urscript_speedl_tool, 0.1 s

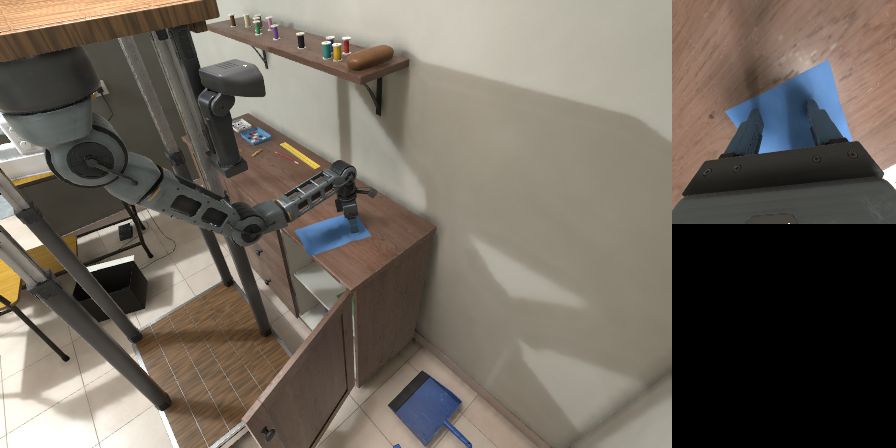R 17 835 925, 12 99 1, 11 0 -99, 62. Camera 1650, -4 67 74, 100 5 0

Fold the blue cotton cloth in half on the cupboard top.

speedl(in_tool([0.031, 0.009, 0.004, -0.17, -0.05, 0.75]), a=5)
rq_move(86)
